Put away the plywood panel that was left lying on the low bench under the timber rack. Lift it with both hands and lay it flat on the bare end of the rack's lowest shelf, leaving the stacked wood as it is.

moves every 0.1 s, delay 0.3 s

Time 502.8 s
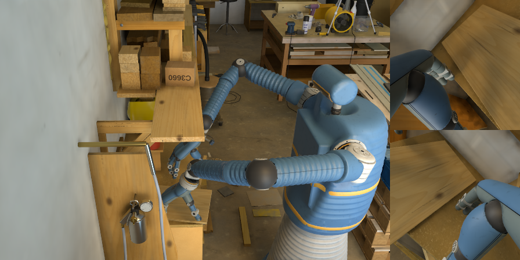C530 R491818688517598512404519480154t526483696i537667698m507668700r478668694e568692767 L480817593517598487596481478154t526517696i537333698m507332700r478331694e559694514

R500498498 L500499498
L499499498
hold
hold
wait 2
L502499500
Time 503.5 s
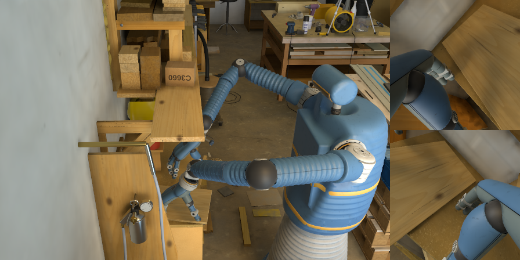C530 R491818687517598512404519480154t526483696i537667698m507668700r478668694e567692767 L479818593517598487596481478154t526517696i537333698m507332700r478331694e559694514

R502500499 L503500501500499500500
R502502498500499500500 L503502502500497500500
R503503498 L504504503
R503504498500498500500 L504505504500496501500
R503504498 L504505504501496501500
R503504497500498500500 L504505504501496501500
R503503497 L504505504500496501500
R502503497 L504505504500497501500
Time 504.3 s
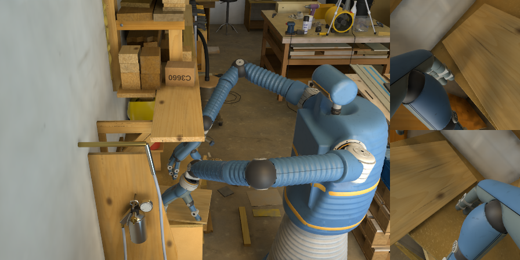C530 R491819687517598513404520479154t526483696i537667698m507668700r478668694e567693767 L480819594517598487596481481154t526517696i537333698m507332700r478331694e558695515

R502504498500499500500 L504506503
R502506499e494509494 L503506502
R502506499e494509494 L502507500
R501507499e494509494 L501507499
R501506499e494510494 L501507499
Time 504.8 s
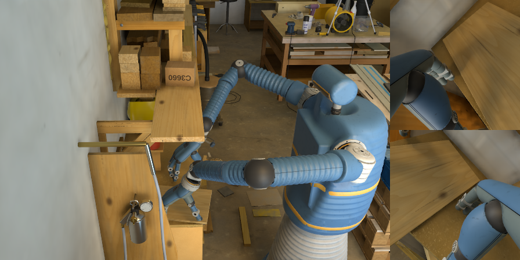C530 R492821687517598513405520477154t526483696i537667698m507668700r478668694e566694766 L481821596516598488597482485154t526517696i537333698m507332700r478331694e557696517

R501507499e494510494 L501507499
R502507499e494510494 L502507499
R501507499e494509494 L502506499
R501506499e494509494 L501506499
R501506499 L501506499
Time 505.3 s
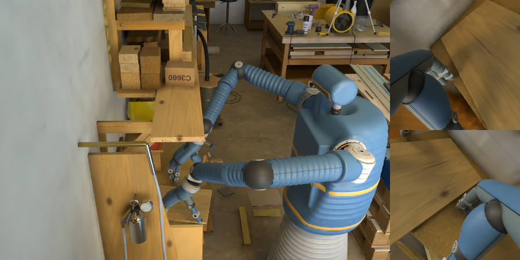C530 R492824686517598513405520477154t526483696i537667698m507668700r478668694e566696766 L481825596517598488597482485154t526517696i537333698m507332700r478331694e557698518

R501506499 L501507499
R502507500 L501507499
R502508500 L501508499
R502498500 L502498499
Rm500502500
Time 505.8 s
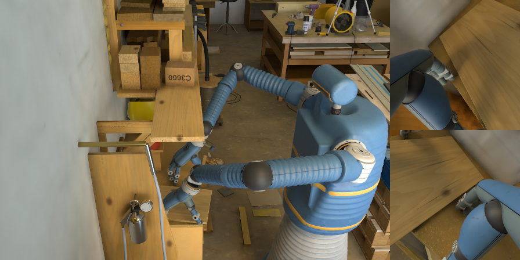C530 R491827686517598513405519477154t526483696i537667698m507667699r478668694e565698766 L481827596516598488597482485154t526517696i537333699m507332700r478331694e556699518

Rm500503500
Li501499500
hold
Rm500502500
R502499498501500499500 L502499501i500498499
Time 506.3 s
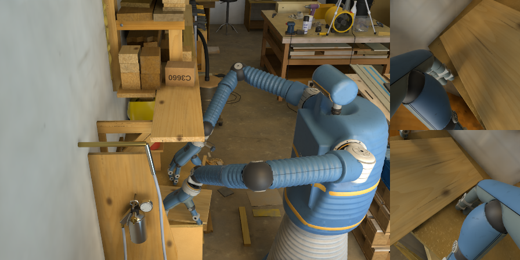C530 R491827686516598513405519477154t526483696i537667698m507667699r478668694e565698766 L481827596516598489597483485154t526517696i537333699m507332700r478331694e556699518

R502501492 L502501507500500499500
R501503486501500498500 L503502513
R501503482 L504502517i500495498
R502503482 L503502516
R506503487500501498500m502502501 L501502513i501493498
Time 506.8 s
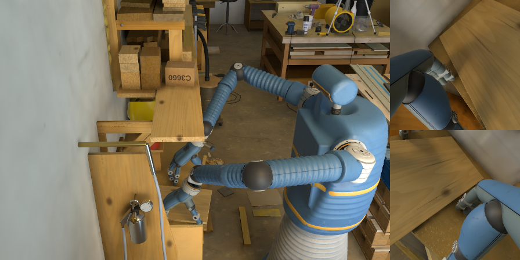C530 R492827686517598513405520477154t526483696i537667698m506668699r478668694e564697764 L481827597516598489597482485154t526517696i537336699m507332700r478331694e556699519

R511503491500501498500 L498502511
R518502494500502498500m503502501 L495502511i502493498m503499500
R524502495500503497500e498505498 L492502513501503499500i503495499m504497500
R532502494500504496500i502501500e499505500 L488502517501504500500m505495499
R537502493500505496500i503501500m502497500 L485502521m506492499
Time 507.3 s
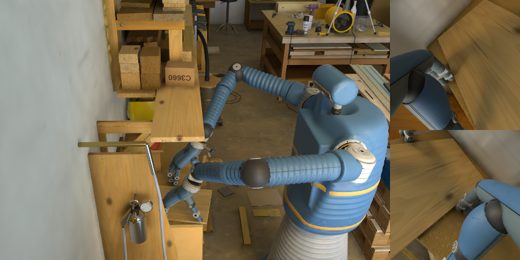C530 R492827681517598513404519480154t526483696i535667698m506670700r478668694e562697761 L481828601516598488598483488154t526517696i535333698m504335700r478331694e555699523

R541502491500506496500m501496500 L483503526502506500500i504499500m507490499
R542501490500507496500m500496500 L482503534502507500500i504501501m507487498
R543501487500508495500i503500500m500497500 L482503540503509500500i504502501m508484498
R542500485500508495500m499497501 L483504547504510500500i505497499m509481497
R541500480500508495500e491502485 L486505543502509500500i506497500m508490499e492521528
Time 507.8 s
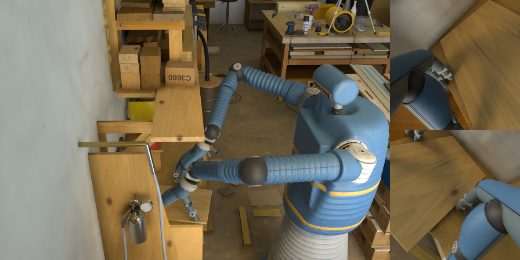C530 R503827678518598512403519487154t526483696i536668698m509670699r478668694e563697762 L475828602514598487598485492154t526518696i535334698m501342701r477332694e553700529

R540500474500507495500i506504499e488504481 L491505539503508500500i507499500e493522526
R538500470500506495500i507505499 L494505539503507500500i507501501m505498500e494522527
R534500468500505495500i508506498m500497500 L496505537503507500500i507504502m502501501
R529500471500504495500i508507498 L499505537i506508503m501503501
R523500475499503495500i507508497 L501504534502506500500i506509503m501504501
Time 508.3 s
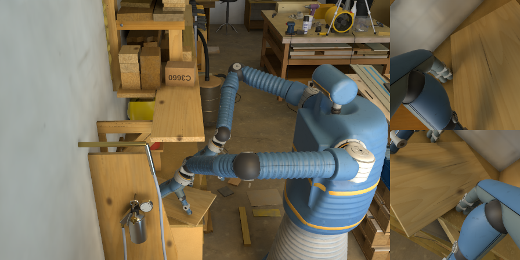C530 R517826674521597509402520502154t526482696i534663699m507669700r478668694e561697759 L467828617511599488598488487154t526517696i536327696m511324698r478332694e550705541

R517500481499502496500i507511496 L503504530i506510503m500504501
R513498486i506513496 L503501523i505513505m499505502
R513491492499499497500i506515495 L500494514i504513504m499504502
R513482497i505516494m500500501 L497485506i503517505m499504502
R510473499i505514495m500501500e508488511 L497476503i503517505m498503501
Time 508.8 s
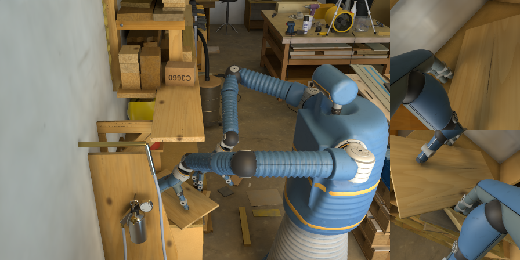C530 R527826665524597507403523511154t526482696i538660701m507667699r478668694e557697751 L464829628508599489599491486154t526517696i539327696m510329699r478332694e549707549

R506468499i503513495m500502500 L498470501i501519505m498501500
R504474499 L500475500501504499500i500515504m498500499
R504485499500499499500i497497501 Li497496499m499499499
R502493499i495493502 Li497485496
Ri496494502 Li498484496
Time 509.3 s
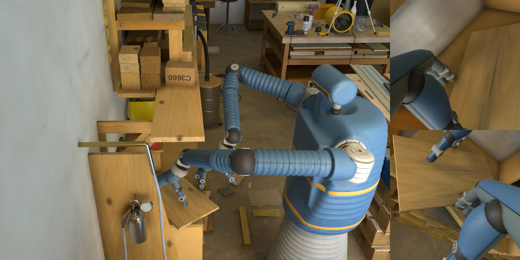C530 R530819664525597507404525510154t526482696i542675696m507667700r478668694e559692753 L463823630509599489598489482151t526517696i541349703m508333700r478332694e549704549

L501498499i499491497
Li499496499
hold
hold
L502498499
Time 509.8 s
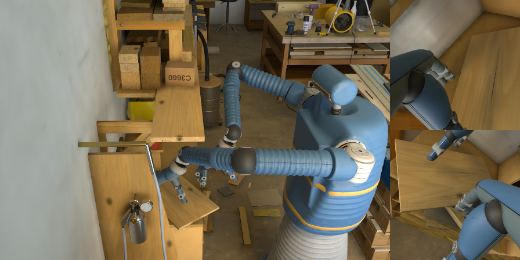C530 R531817664526596507404525509154t526483696i537664700m507668700r478668694e559691754 L462821630510599489597489481154t527518696i537334699m507332700r478332694e549704548

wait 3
R495494500499499501500 L502494495500499501500
R486490501499498502500 L502491490501498501500
R471486502498497503500 L504488482502496501500
R458486503497495504500e505500510 L505488475502495501500
R445490505496494504500e505505512 L509492470503494500500
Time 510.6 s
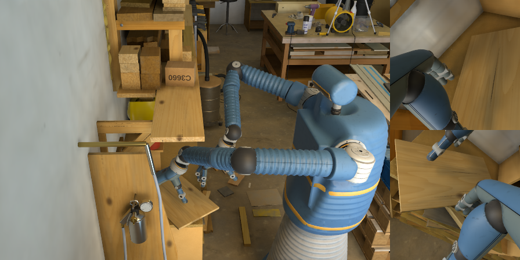C530 R530816664525596507404525508154t526483696i537664699m507668700r478668694e560691754 L463820629509599489598489481154t526518696i537332698m507332700r478332694e549703547

R437495506495493504500e503511510 L510496466503494499500
R432498508494493504500e502514509 L511500464503493498500
R429499508494492505500e501515508 L511502462503493498500
R427498508494492506500e498516503 L512503462503493498500
R428498506494493506500e495517498 L513503464503493498500
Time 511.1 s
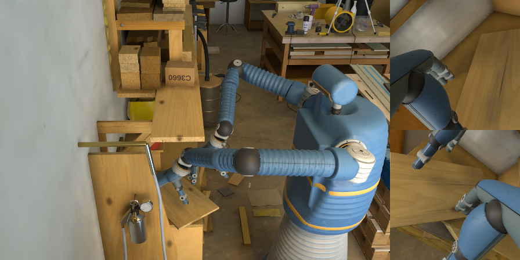C530 R513814666523597505403523501154t526483696i537664699m507668700r478668694e562691758 L465817620508599493599491487154t526518696i537332698m507332700r478332694e551699537

R427499503494494506500e490518489 L515504468503494498500
R427500499495496506500e486518481 L516504472503494499500
R427502495496497506500e482521473 L519504478502494499500
R428503491497498506500e479524466 L520504483502494499500
R429504487498499506500e477526459 L521502488502494499500
